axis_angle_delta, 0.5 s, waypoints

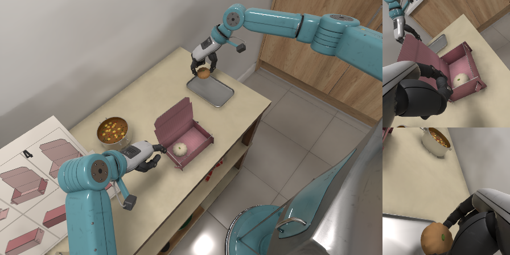R 644 -212 894, 2 0 -100, 59 81 1, 29, tips 15 15 125, 15 75 125, 6 45 63. L 496 188 936, 0 0 -100, -24 97 0, 0, tips 32 -78 94, 29 -110 121, 6 -41 64. Base. Camera 240 245 1511, 38 -34 -86, -74 -67 -5

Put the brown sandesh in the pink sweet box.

right position: -15.8 12.0 1.2; rotation: -0.53 -0.04 -0.85 5.3; gripper: 1.4; thumb: 0.1 1.1 -0.1; index: 0.1 -1.0 -0.1; middle: 0.0 0.0 0.0
left position: 0.0 0.0 0.0; thumb: 0.0 0.0 0.0; index: 0.0 0.0 0.0; middle: 0.0 0.0 0.0
base: 0.0 0.0 0.0
